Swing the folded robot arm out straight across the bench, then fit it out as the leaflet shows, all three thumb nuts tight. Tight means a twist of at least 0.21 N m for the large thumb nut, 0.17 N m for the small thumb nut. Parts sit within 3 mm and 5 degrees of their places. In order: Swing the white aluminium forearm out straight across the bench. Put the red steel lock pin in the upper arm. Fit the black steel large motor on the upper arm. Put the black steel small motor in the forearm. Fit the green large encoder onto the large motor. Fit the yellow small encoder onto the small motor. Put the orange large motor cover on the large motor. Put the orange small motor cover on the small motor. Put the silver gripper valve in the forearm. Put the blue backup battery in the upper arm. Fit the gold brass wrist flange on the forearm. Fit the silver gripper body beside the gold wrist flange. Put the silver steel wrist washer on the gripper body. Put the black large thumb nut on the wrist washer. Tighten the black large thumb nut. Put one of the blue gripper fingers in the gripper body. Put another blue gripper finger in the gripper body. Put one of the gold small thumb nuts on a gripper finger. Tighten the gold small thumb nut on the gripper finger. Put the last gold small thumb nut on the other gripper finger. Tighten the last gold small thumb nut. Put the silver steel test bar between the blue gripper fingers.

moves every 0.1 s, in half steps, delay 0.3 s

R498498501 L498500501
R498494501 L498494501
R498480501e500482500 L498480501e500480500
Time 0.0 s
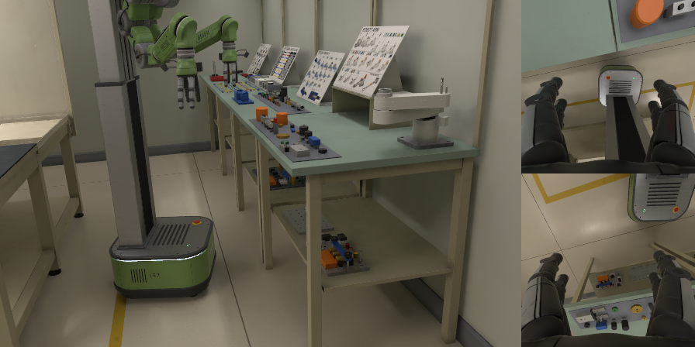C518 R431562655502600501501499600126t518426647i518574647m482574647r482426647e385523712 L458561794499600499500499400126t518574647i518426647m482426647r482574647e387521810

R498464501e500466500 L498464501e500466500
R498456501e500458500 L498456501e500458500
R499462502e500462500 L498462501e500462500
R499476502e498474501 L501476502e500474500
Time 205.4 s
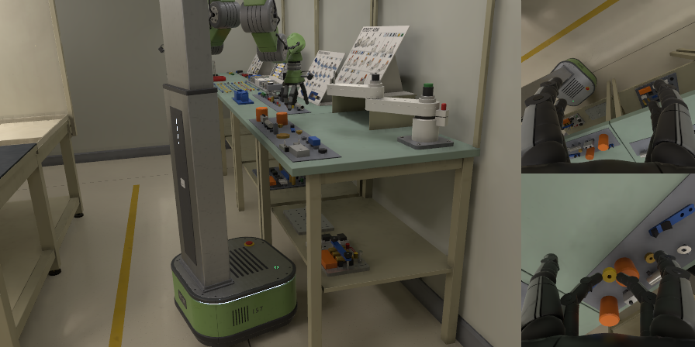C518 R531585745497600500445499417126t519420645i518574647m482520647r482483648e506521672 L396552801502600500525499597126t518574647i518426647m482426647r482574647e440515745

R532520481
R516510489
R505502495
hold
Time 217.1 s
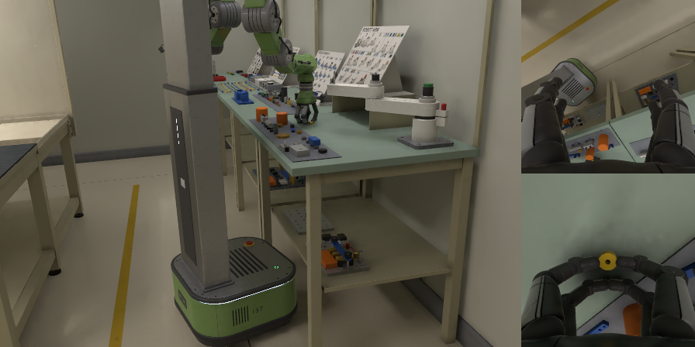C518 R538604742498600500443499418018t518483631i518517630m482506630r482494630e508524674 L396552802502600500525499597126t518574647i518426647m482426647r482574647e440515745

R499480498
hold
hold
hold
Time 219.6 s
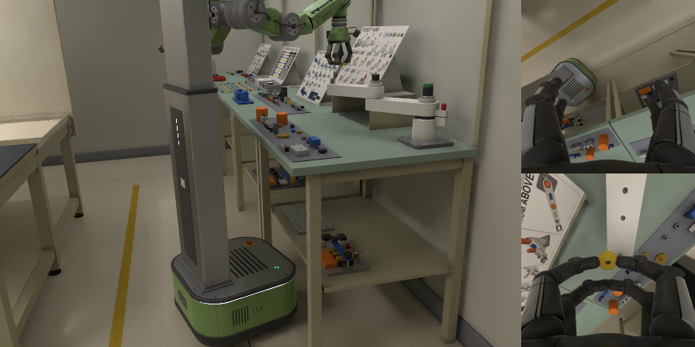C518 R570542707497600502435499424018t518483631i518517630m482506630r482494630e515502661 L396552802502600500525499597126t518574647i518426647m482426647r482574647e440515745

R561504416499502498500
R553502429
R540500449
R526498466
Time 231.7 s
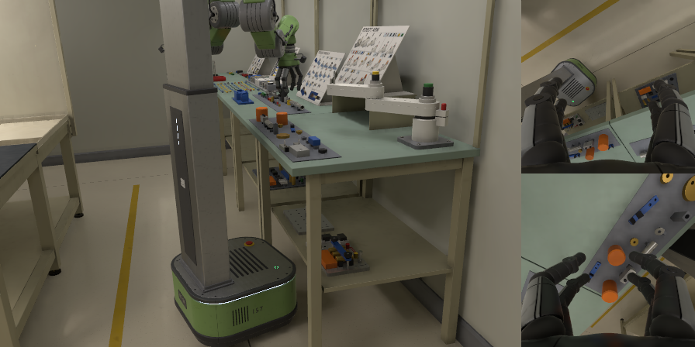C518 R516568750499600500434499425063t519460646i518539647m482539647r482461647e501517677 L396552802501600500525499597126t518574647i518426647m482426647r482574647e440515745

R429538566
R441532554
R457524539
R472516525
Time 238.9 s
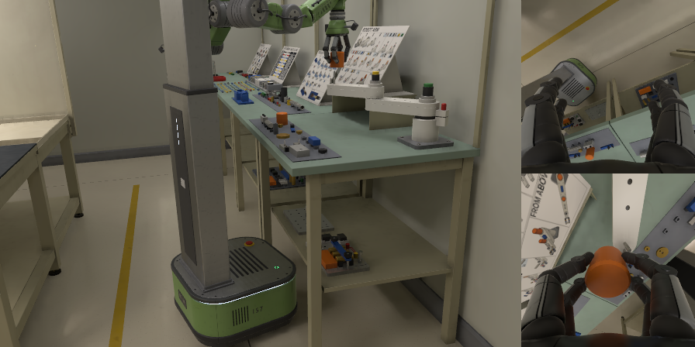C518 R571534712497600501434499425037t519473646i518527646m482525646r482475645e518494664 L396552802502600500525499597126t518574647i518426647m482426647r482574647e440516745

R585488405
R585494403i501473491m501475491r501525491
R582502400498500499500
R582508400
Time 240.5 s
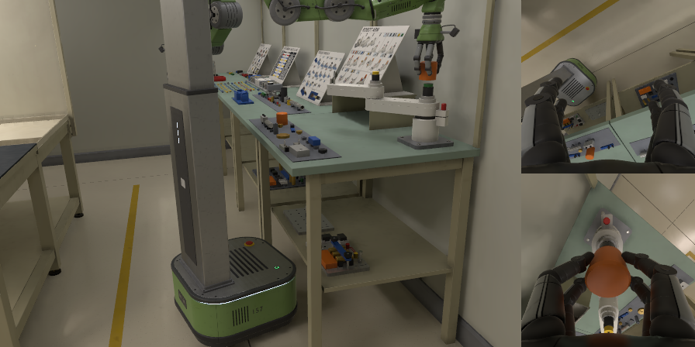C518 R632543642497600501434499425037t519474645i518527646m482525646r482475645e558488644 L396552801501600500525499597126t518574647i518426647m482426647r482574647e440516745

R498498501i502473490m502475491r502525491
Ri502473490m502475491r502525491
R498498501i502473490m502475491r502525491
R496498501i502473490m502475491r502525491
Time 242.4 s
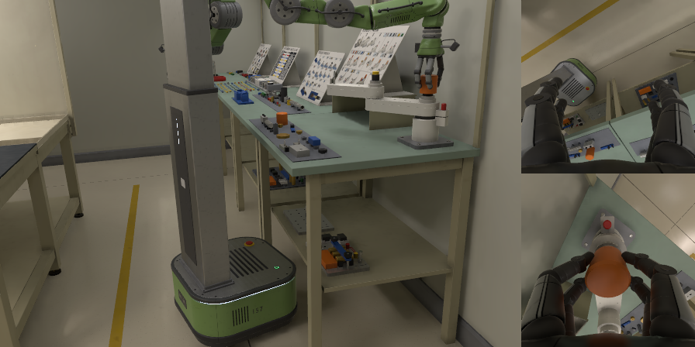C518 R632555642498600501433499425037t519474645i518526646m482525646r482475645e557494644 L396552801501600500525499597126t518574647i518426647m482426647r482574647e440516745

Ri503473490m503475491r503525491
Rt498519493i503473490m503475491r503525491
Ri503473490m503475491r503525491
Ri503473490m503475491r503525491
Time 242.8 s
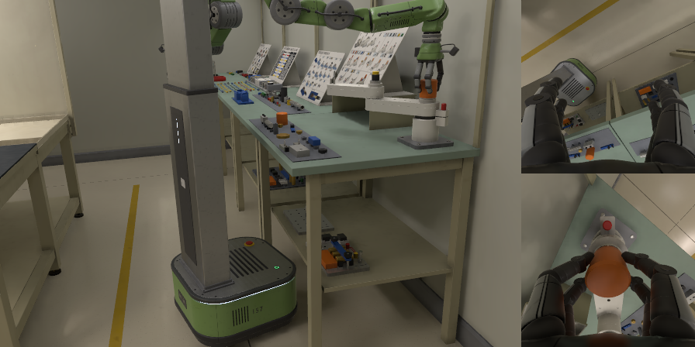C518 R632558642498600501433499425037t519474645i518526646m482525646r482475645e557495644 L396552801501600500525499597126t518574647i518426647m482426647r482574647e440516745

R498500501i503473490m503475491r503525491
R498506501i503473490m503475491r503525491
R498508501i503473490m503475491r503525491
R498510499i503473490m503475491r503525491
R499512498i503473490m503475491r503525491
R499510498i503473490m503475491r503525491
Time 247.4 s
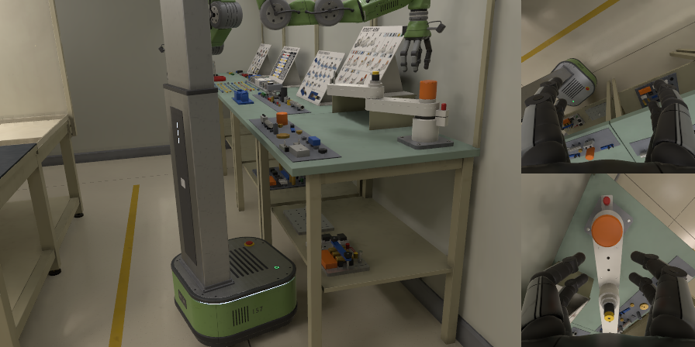C518 R618539654499600501433500426065t518460647i518541646m482541647r482460646e542493650 L396552801501600500525499597126t518574647i518426647m482426647r482574647e440516745

R406514587501502504500
R406516587
R404518588
R404522588501502502500
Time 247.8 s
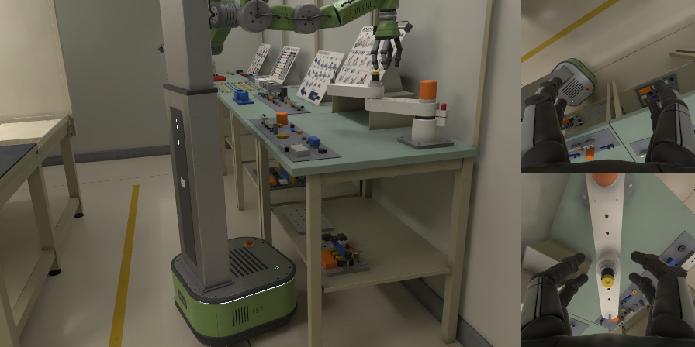C518 R598539673500600501432500427065t518460647i518541646m482541647r482460646e526499655 L396552802501600500525499597126t518574647i518426647m482426647r482574647e440516745

R406526587
R408528585501502504500
R407532583501502504500
R409534582
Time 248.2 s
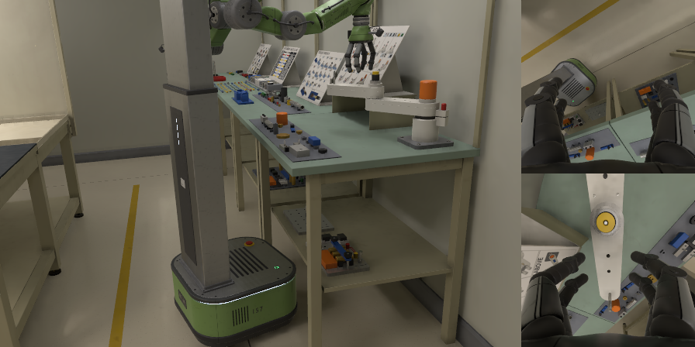C518 R579543692499600501431500428065t518460647i518541646m482541647r482460646e514504657 L396552802501600500525499597126t518574647i518426647m482426647r482574647e440516745

R408538580501502502500
R412540579
R412546577502502501500
R411550575502502501500
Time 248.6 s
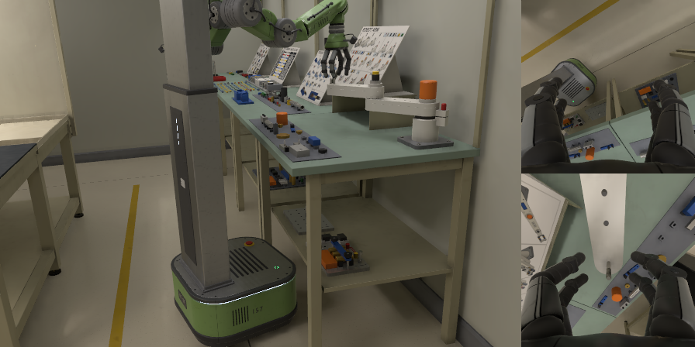C518 R560550710498600500430499428065t518460647i518541646m482541647r482460646e507510659 L396552802501600500525499597126t518574647i518426647m482426647r482574647e440516745

R411554573
R410560571502502501500
R410566565
R411570559
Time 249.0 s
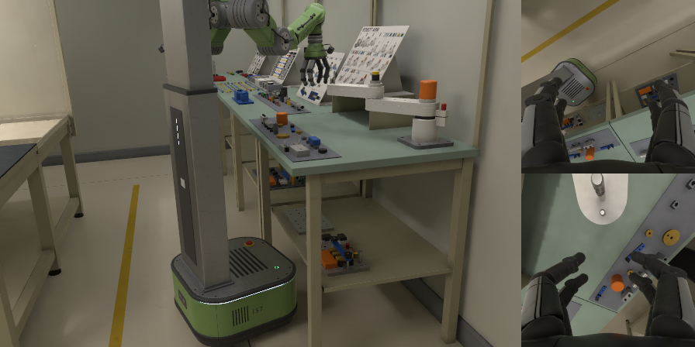C518 R542559727498600500429499429065t518460647i518541646m482541647r482460646e504516663 L396552802501600500525499597126t518574647i518426647m482426647r482574647e440516745

R418568548
R430564539502502501500
R444554530
R460542520
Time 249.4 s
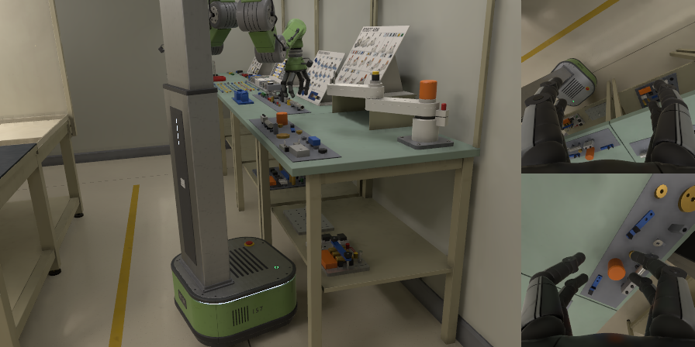C518 R523574741498600500429499430065t518460647i518541646m482541647r482460646e501522668 L396552802501600500525499597126t518574647i518426647m482426647r482574647e440516745

R476526511
R490512503
R498504499
hold
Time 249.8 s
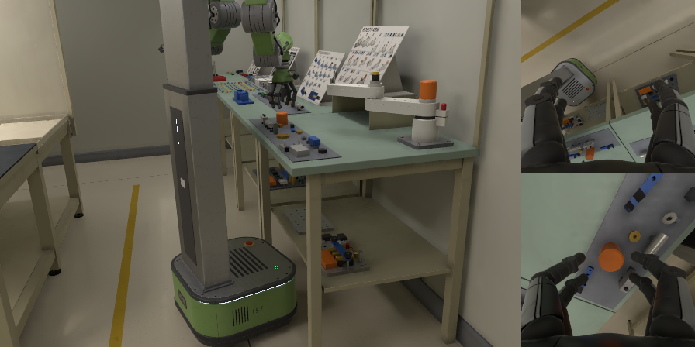C518 R513584747498600500428499430065t518460647i518541646m482541647r482460646e499525671 L396552802502600500525499597126t518574647i518426647m482426647r482574647e440516745

hold
R499498498
R499500498t500502500i500497500m500497500r500502500
R498512494t500505499i500492499m500492499r500508499
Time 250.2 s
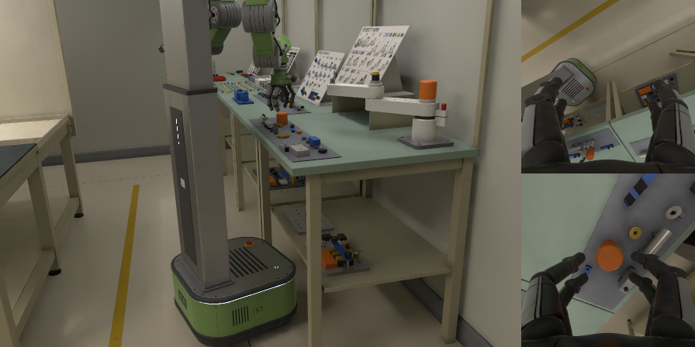C518 R512585747498600501428499431065t518460647i518541646m482541647r482460646e499525671 L396552802502600500525499597126t518574647i518426647m482426647r482574647e440516745

R498526492t500502500i500498500m500498500r500502500
R498532494t500507499i500491499m500491499r500509499
R501534496t500499500i500502500m500502500r500498500
R501534498r500498500
R500530500i500505501r500496501
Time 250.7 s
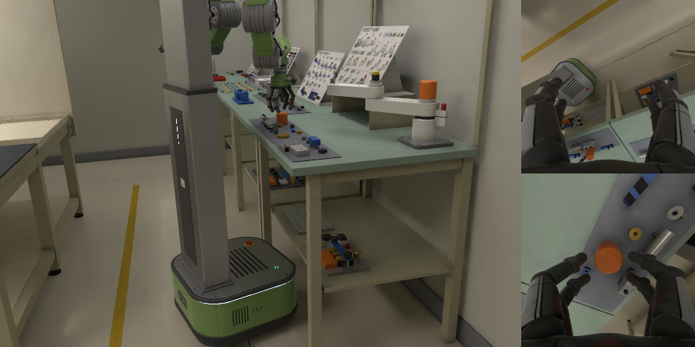C518 R512588746498600501428499431057t518463646i518536646m482536646r482464646e499526670 L396552802502600500525499597126t518574647i518426647m482426647r482574647e440516745

R499524498
R499518496
R499510498
hold
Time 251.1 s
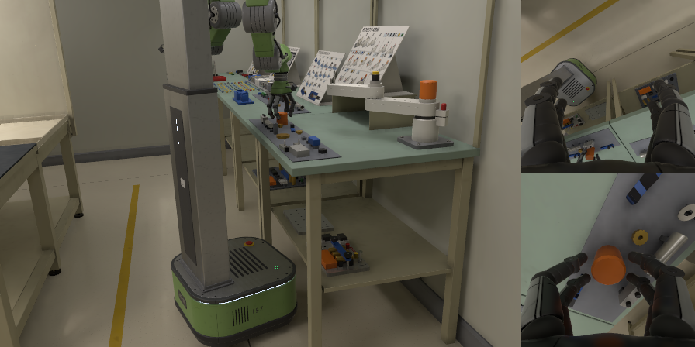C518 R512595746498600501428499431059t518463646i518537646m482537646r482463646e499527670 L396552802502600500525499597126t518574647i518426647m482426647r482574647e440516745

R499498498
hold
hold
hold
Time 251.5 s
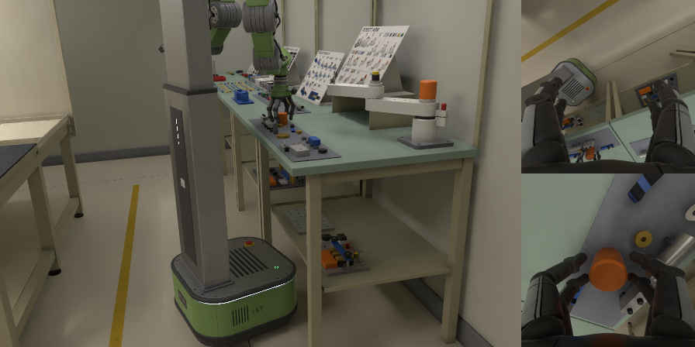C518 R512597746498600501428499431060t518462646i518538647m482538646r482462647e499527670 L396552802502600500525499597126t518574647i518426647m482426647r482574647e440516745

R501500498
R501500496
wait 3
Rt500505500i500494500m500495500r500506500
Rt500511500i500489500m500489500r500511500
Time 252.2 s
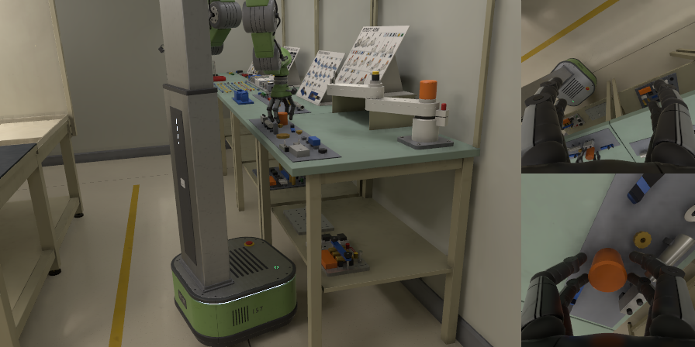C518 R512597746498600501428499431060t518462646i518538647m482538646r482462647e499527670 L396552802502600500525499597126t518574647i518426647m482426647r482574647e440516745

Rt500512500i500488500m500488500r500512500
Rt500512500i500488500m500488500r500512500
Rt500503500i500495499m500496500r500505499
Rt500509498i500485496m500487497r500514496
Rt500516494i500476491m500477491r500523491
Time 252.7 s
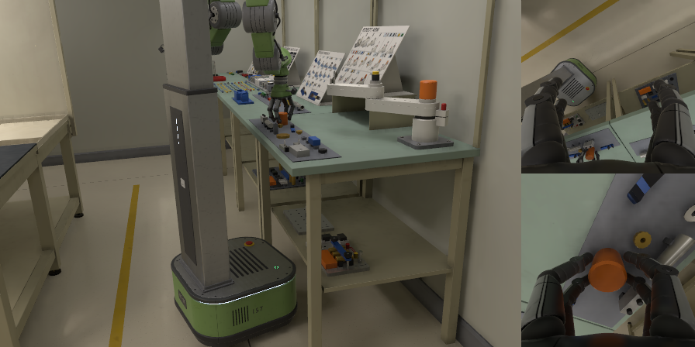C518 R512597746498600501428499431037t518474646i518527647m482526646r482474647e499527670 L396552802502600500525499597126t518574647i518426647m482426647r482574647e440516745

Rt500521492i500471488m500471488r500528488
Ri500473489m500473489r500527489
Rt500516494i500477492m500478492r500523492
Rt500512496i500482494m500483494r500517494
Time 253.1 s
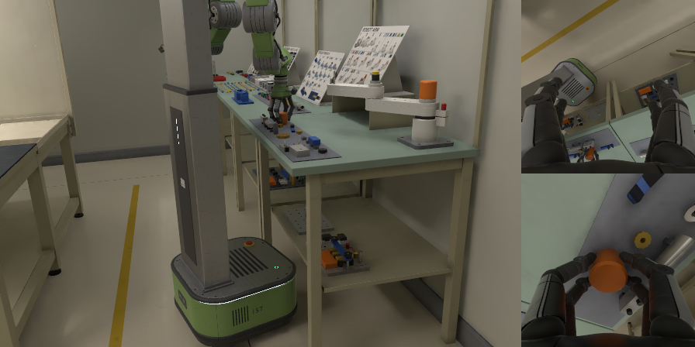C518 R512597746498600501428499431030t519477646i518523646m482523645r482478645e499527670 L396552802502600500525499597126t518574647i518426647m482426647r482574647e440516745

hold
Rr500518494
R501492498
R501480498
R499466498
R499454498
R499450498t499514495i500480493m500481493r500519493
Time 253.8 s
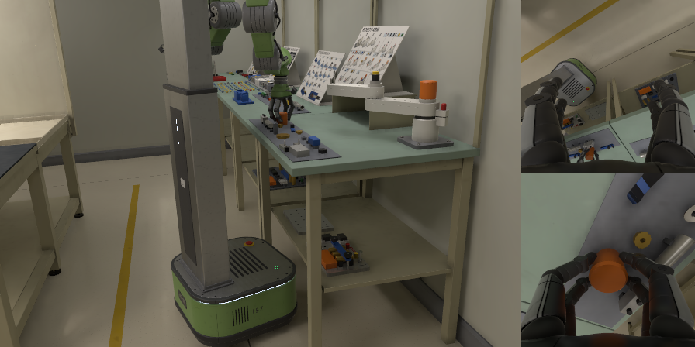C518 R512596746498600501428499431030t519477646i518523646m482523646r482478646e499527670 L396552802502600500525499597126t518574647i518426647m482426647r482574647e440516745

R499458498
R499474498t499516494i500478492m500478492r500522492
Rt500514495i500480493m500480493r500520493
Rt500513496i500482494m500482494r500518494
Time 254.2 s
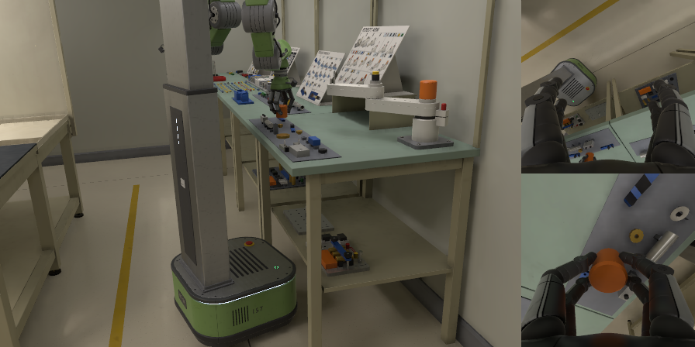C518 R512587746498600501428499431030t519477646i518523646m482523646r482478646e499526669 L396552802502600500525499597126t518574647i518426647m482426647r482574647e440516745

hold
hold
R509480493
R518458489
R529434484t499514495i501480493m501481493r501519493
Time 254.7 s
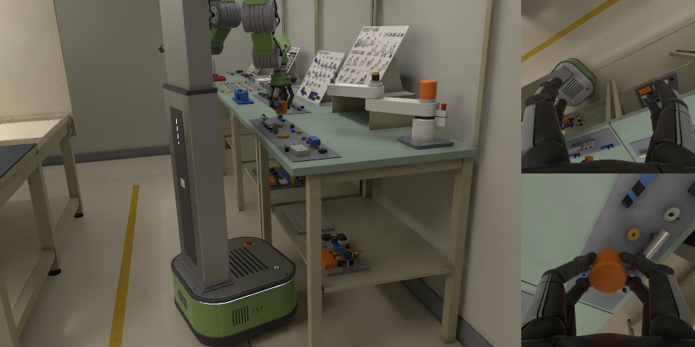C518 R512585746498600501428499431030t519477646i518523646m482523646r482478646e499525670 L396552802502600500525499597126t518574647i518426647m482426647r482574647e440516745

R540414478t499516494i501478492m501478492r501522492
R552402473t499518493i501475490m501475490r501525490
R560400470t499519492i501474489m501474489r501526489
R568404468498498501500i501474489r501526489
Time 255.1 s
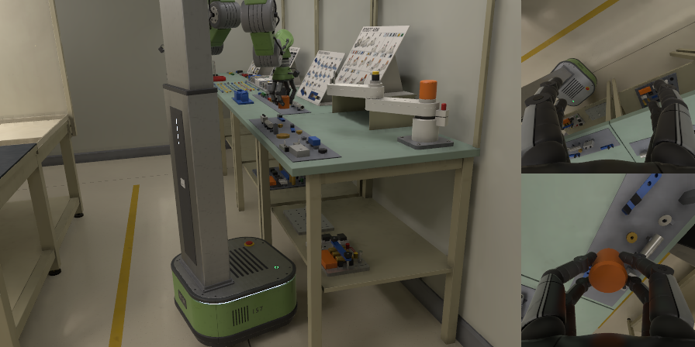C518 R516575744498600502428499430030t519477646i518523646m482523646r482478646e500522668 L396552802502600500525499597126t518574647i518426647m482426647r482574647e440516745

R574410462i501474489m501474489r501526489
R583420456498498499500
R590432450
R594444444
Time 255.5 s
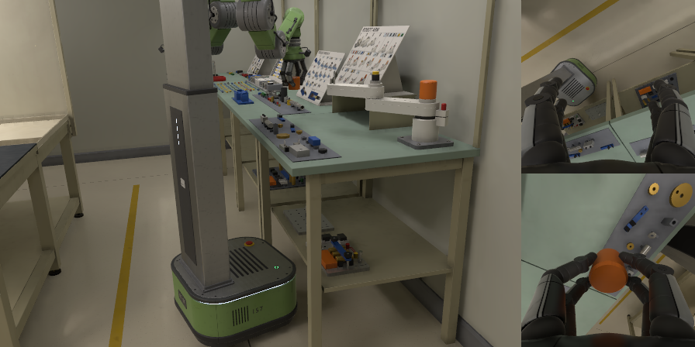C518 R529554737497600502429499430029t519478646i518523646m482523645r482478645e504513668 L396552802502600500525499597126t518574647i518426647m482426647r482574647e440516745

R597454439498498501500e525440487 Le500502500
R600464434
R601470432499498498500
R597478425499498498500
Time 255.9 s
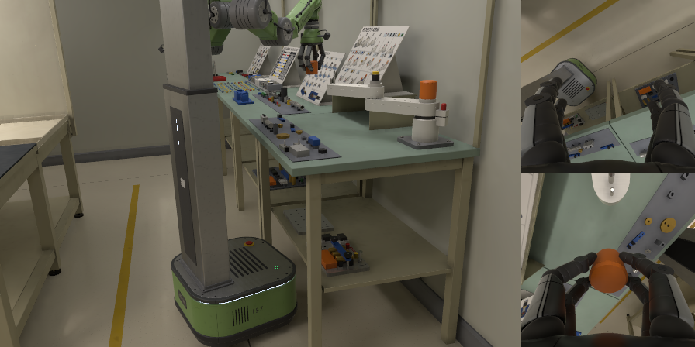C518 R549541727498600502429499429029t519478646i518523646m482523645r482478645e510502666 L396552802502600500525499597126t518574647i518426647m482426647r482574647e440516745

R595478419499498498500e536488488
R589484410499498498500e533490484
R581488406499498498500e532488481 Le500502500
R572490403499498498500e529492477
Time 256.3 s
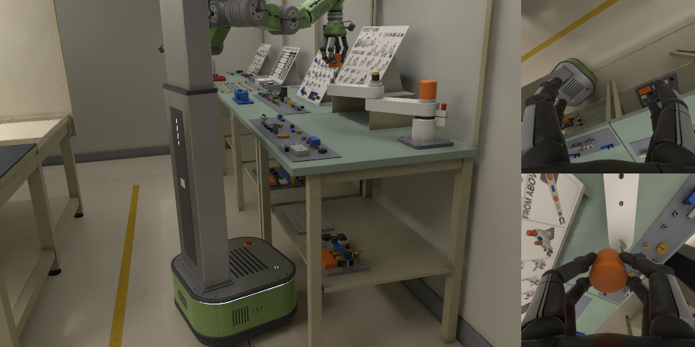C518 R569535712497600501430499428029t519478646i518523646m482523645r482478645e517496664 L396552802502600500525499597126t518574647i518426647m482426647r482574647e440516745

R565498400
R553504408
R540510422498498499500
R529512440
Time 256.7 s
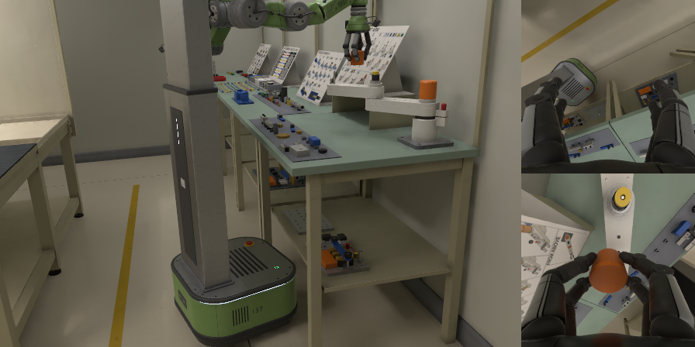C518 R586533692497600502431499427029t519478646i518523646m482523645r482478645e523494659 L396552802502600500525499597126t518574647i518426647m482426647r482574647e440516745

R518512460
R509506479t500516494i501477492m501477492r501522492
Rt500512496i501482494m501482494r501517495
Ri501482494m501482494r501517495
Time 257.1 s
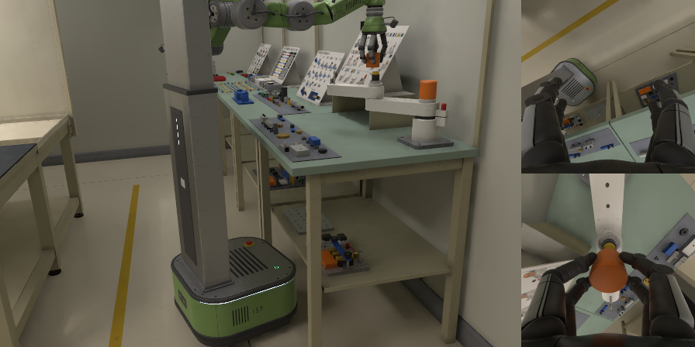C518 R594535677497600501432499427029t519478646i518523646m482523645r482478645e526495655 L396552801502600500525499597126t518574647i518426647m482426647r482574647e440516745

Ri501482494m501482494r501517495
Ri501482494m501482494r501518494
hold
R499502498
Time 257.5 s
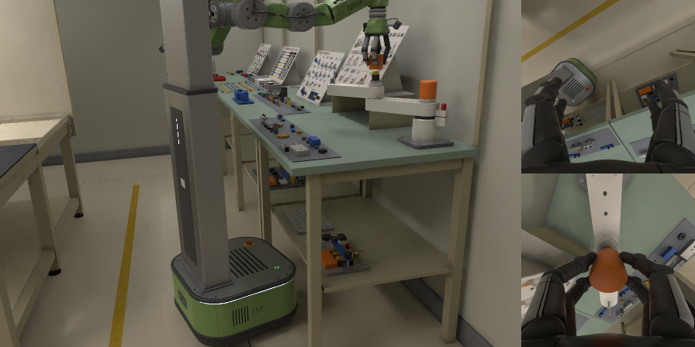C518 R595536676498600501432499427030t519477646i518523646m482523646r482478646e526495655 L396552802501600500525499597126t518574647i518426647m482426647r482574647e440516745

R500508500
R501518502
R501526502t499513495i501482494m501482494r501518494
R500534500i501482494m501482494r501518494
R499538498i501482494m501482494r501518494
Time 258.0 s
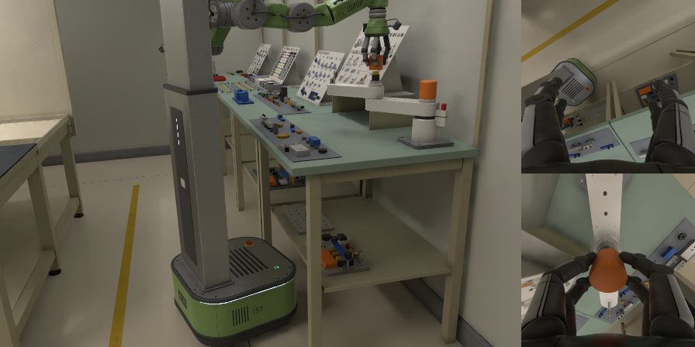C518 R595537676498600501432499427030t519477646i518523646m482523646r482478646e526496655 L396552801501600500525499597126t518574647i518426647m482426647r482574647e440516745

R498532499i501482494m501482494r501518494
R498522499i501482494m501482494r501518494
R498512499i501482494m501482494r501518494
R499508498i501482494m501482494r501518494
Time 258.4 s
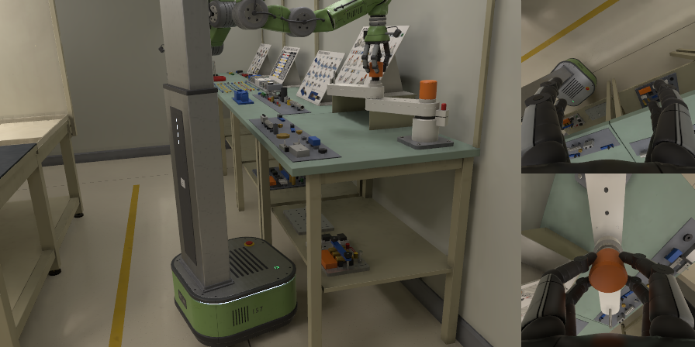C518 R596545676497600500432499427030t519477646i518523646m482523646r482478646e526501655 L396552802501600500525499597126t518574647i518426647m482426647r482574647e440516745

R499506498i502482494m502482494r502518494
Ri502482494m502482494r502518494
Ri502482494m502482494r502518494
Ri502482494m502482494r502518494
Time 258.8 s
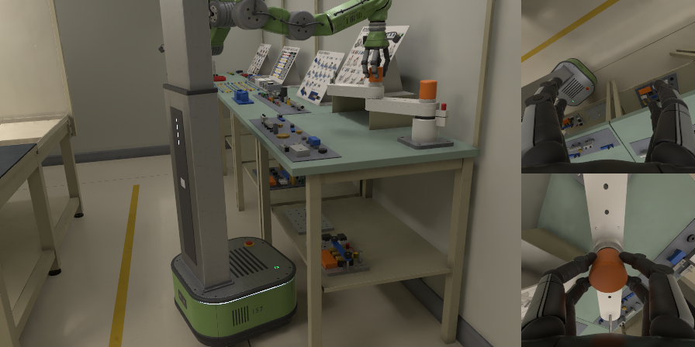C518 R596547677498600501432499427030t519477646i518523646m482523646r482478646e526502655 L396552802502600500525499597126t518574647i518426647m482426647r482574647e440516745

Ri502482494m502482494r502518494
R499502498i502482494m502482494r502518494
R499506498i502482494m502482494r502518494
R499510496i502482494m502482494r502518494
R499510496i502482494m502482494r502518494
R499512496t499515494i502479492m502479492r502520492
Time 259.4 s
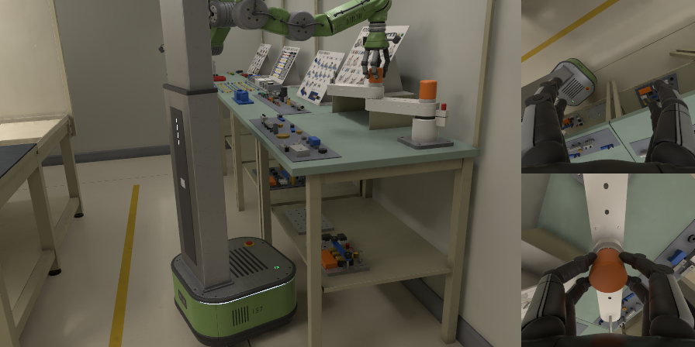C518 R596548677498600501432499427030t519477646i518523646m482523646r482478646e526503655 L396552802501600500525499597126t518574647i518426647m482426647r482574647e440516745

Rt499517494i502476491m502476491r502523491
Rt499519492i502474489m502474489r502526489
Ri502474490m502474490r502525490
Ri502474490m502474490r502525490
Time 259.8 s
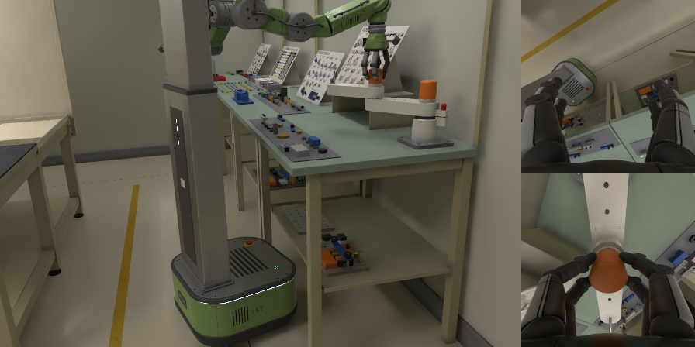C518 R596549677498600501432499427029t519478645i518523646m482523645r482479645e525503655 L396552802502600500525499597126t518574647i518426647m482426647r482574647e440516745

R499508496t499518493i502474490m502474489r502525490
R499502496i502474490m502474489r502525490
R501498496i502474490m502474489r502525490
R501494496i502474490m502474490r502525490
R499492496i502474490m502474489r502525490
Ri502474490m502474489r502525490
R499492496i502474490m502474489r502525490
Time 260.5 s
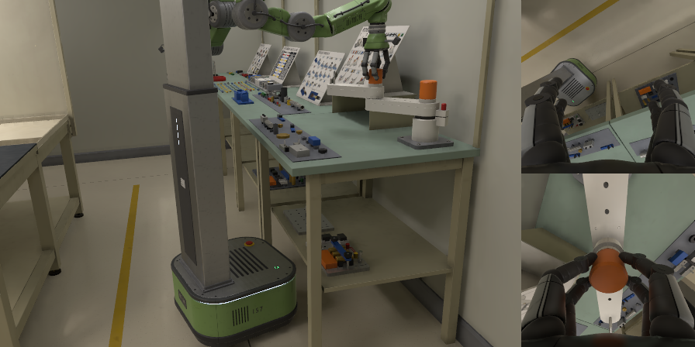C518 R596549677498600501432499427029t519478645i518523646m482523645r482478646e525503655 L396552802501600500525499597126t518574647i518426647m482426647r482574647e440516745

Ri502474490m502474489r502525490
Ri502474489m502474489r502526489
Rt500510497i501486496m501486496r501513496
Rt500500499i500499500m500499500r500501500
Rt500499500i500501500m500501500r500499500
Rt500499500i500501500m500501500r500499500
Rt500499500i500502500m500502500r500499500
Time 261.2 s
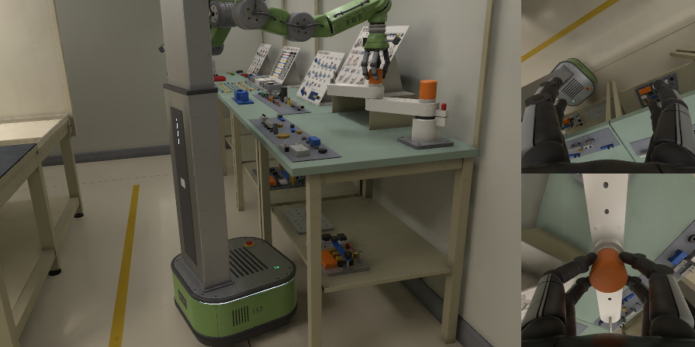C518 R595548677498600501432499427030t519477646i518523646m482523646r482477646e525503655 L396552802501600500525499597126t518574647i518426647m482426647r482574647e440516745

Rt500498500i500502500m500502500r500499500
Rt500491500i500509500m500509500r500491500
Rt499488500i500512500m500513500r500485499
Rm500511500
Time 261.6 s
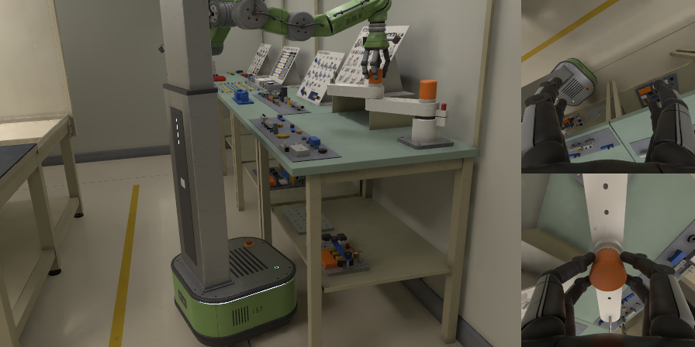C518 R596548676498600501432499427035t519474646i518526646m482526646r482475647e525502655 L396552802501600500525499597126t518574647i518426647m482426647r482574647e440516745

Rr500493500
Ri500503500
Rt500499501r500501501
hold
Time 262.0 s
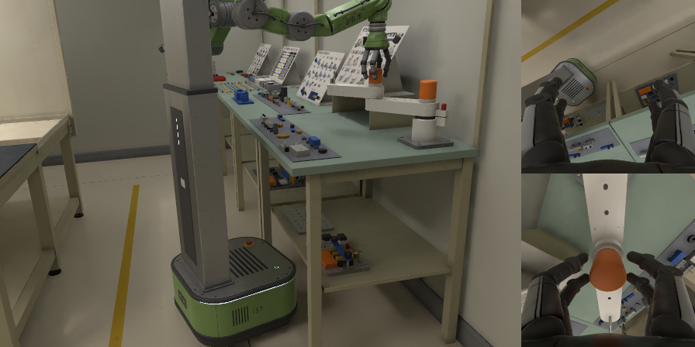C518 R596548676498600501432499427058t518463646i518537646m482537646r482461646e525502655 L396552801501600500525499597126t518574647i518426647m482426647r482574647e440516745

hold
R499488498
R499470498
R498454501
R497446503
R484454515500502500500
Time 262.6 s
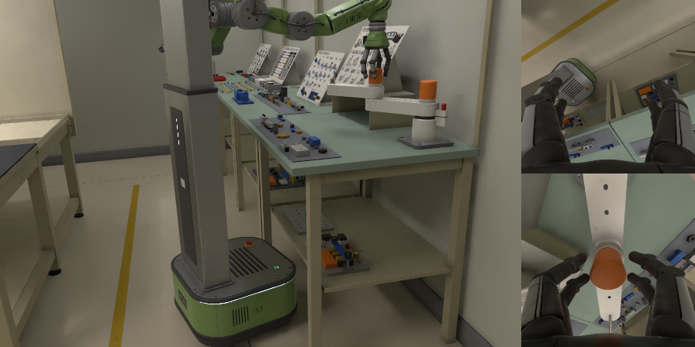C518 R596545676498600501432499427060t518462647i518538646m482538646r482462647e526501655 L396552801501600500525499597126t518574647i518426647m482426647r482574647e440516745

R464470533500504500500
R443492554500508500500
R425508571501512502500
R414522578501514502500 Le501494498
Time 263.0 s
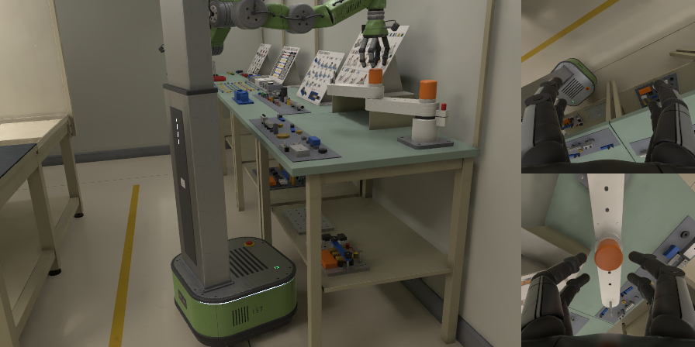C518 R592536680498600501431499428060t518462647i518538646m482538646r482462647e524496656 L396552801501600500525499597126t518574647i518426647m482426647r482574647e440516745

R410530580501514502500
R412536577502514501500
R413540575502516501500e461532503
R413544573501516502500e466528504
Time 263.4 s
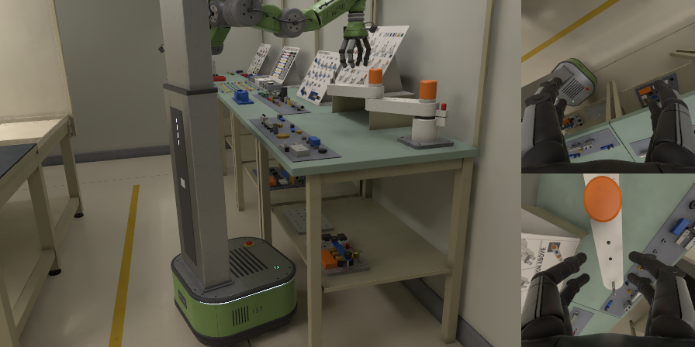C518 R575540697498600500425499434060t518462647i518538646m482538646r482462647e515501658 L396552802501600500525499597126t518574647i518426647m482426647r482574647e440515745

R413544573501516502500
R412544571502516501500
R411546569502516499500
R409548568502518501500
